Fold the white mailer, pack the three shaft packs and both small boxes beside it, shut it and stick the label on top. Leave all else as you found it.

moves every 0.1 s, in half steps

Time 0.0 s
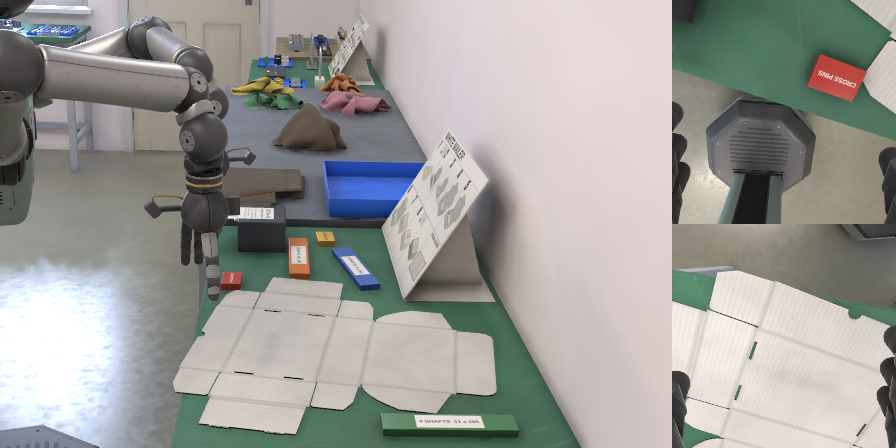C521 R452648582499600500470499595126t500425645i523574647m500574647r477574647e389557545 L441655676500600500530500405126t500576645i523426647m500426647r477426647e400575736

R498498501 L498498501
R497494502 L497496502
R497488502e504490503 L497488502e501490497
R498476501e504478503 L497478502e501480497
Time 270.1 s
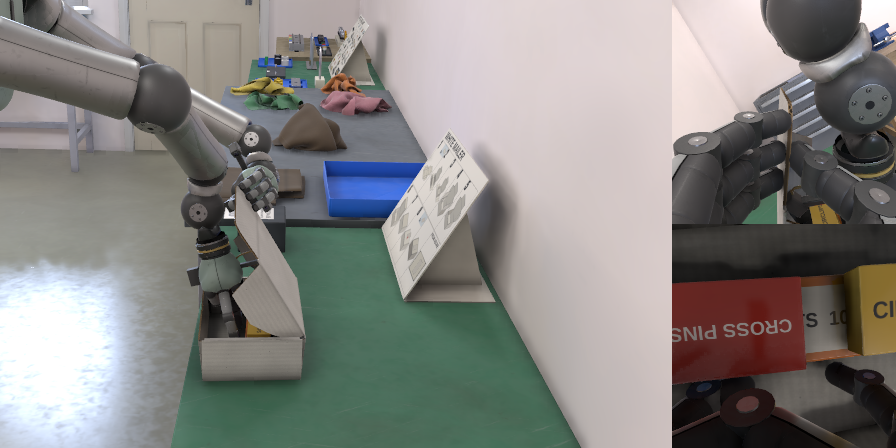C521 R461685604526596488505486401047t500472637i523461543m500537645r477460540e438568556 L465629628497485401417555494000t500510645i523495646m500495646r477496646e398590705

R479472503m500501501
R481460499501500497500
R482454496502500487500
R481452495503500477500
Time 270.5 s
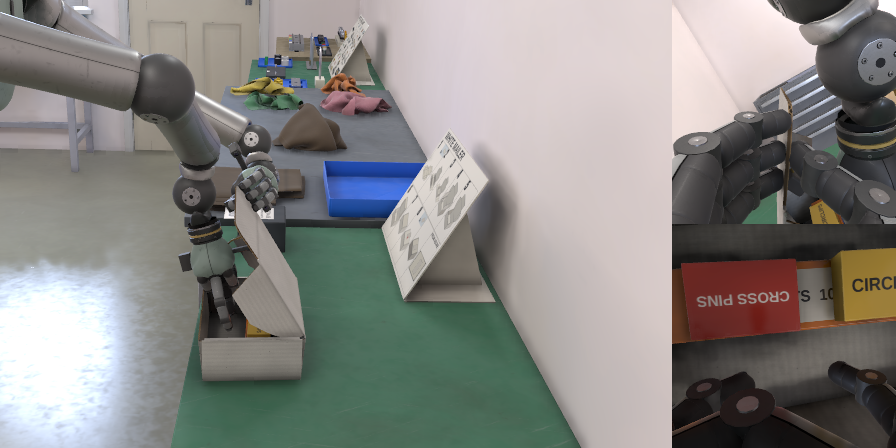C521 R457678605528595488505486401048t500472637i523461543m500538646r477460540e440564554 L465629628497485401417555494000t500510645i523495646m500495646r477496646e398590705

R480452493507498471500
R478452489512494468500
R477454488517492470500
R477456488518492471500
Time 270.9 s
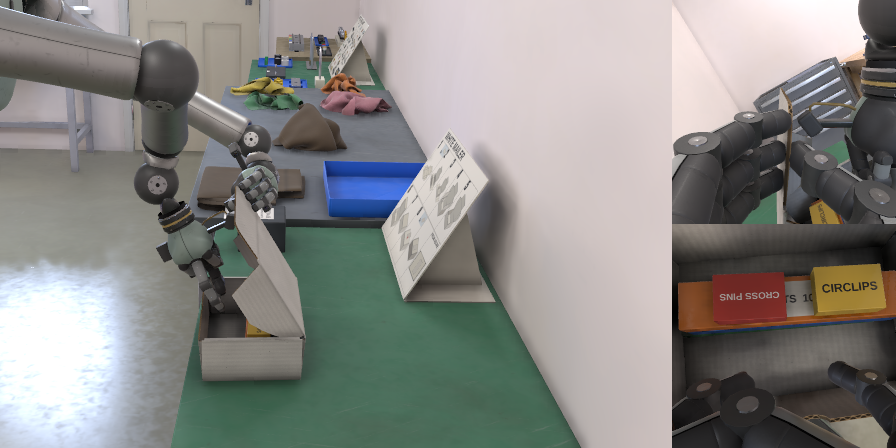C521 R454667603549587497506494400048t500472637i523461543m500538646r477460540e442559551 L465629628497485401417555494000t500510645i523495646m500495646r477496646e398590705

R481468490513494479500
R486478492508496486500
R493490495
R496496497501500497500
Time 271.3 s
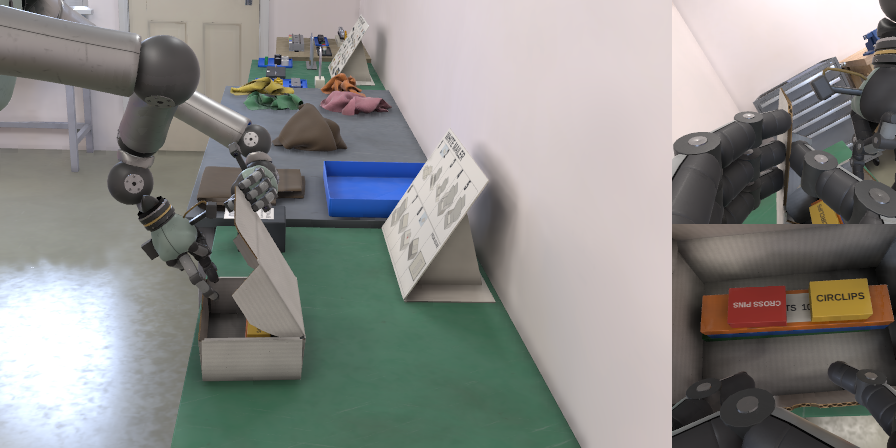C521 R451662602558581505509500400048t500472637i523461543m500538646r477460540e442557550 L465629628497486401417555494000t500510645i523495646m500495646r477496646e398590705

hold
hold
R502506499497500504500
R505514502494502510500
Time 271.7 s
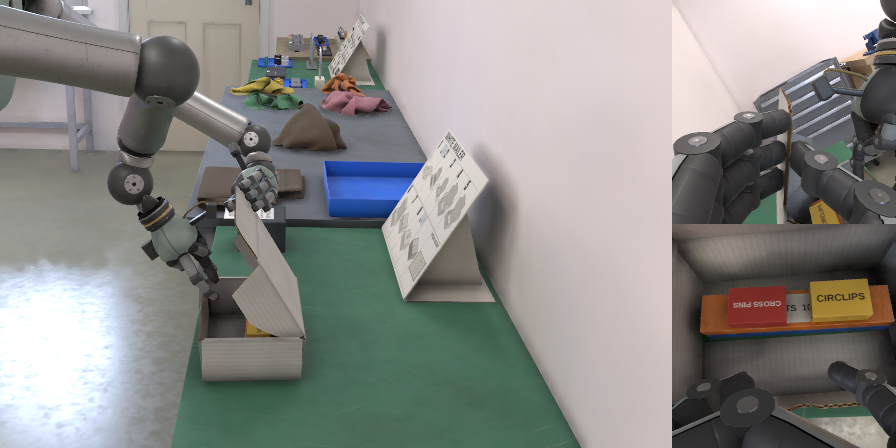C521 R452663602558582504509499400048t500472637i523461543m500538646r477460540e442558550 L465629628497485401417555494000t500510645i523495646m500495646r477496646e398590705

R514526504490506519500
R520538507485506527500
R522544506484504529500
R520546507488504532500
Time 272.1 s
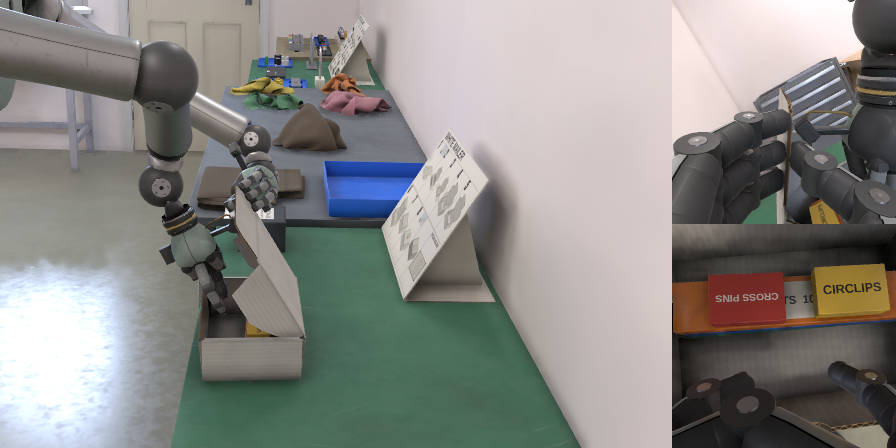C521 R456671603542590494506490401048t500472637i523461543m500538646r477460540e441560551 L465629628497485401417555494000t500510645i523495646m500495646r477496646e398590705

R518544504493502529500
R518540499498500524500
R515536498500500516500
R515532498
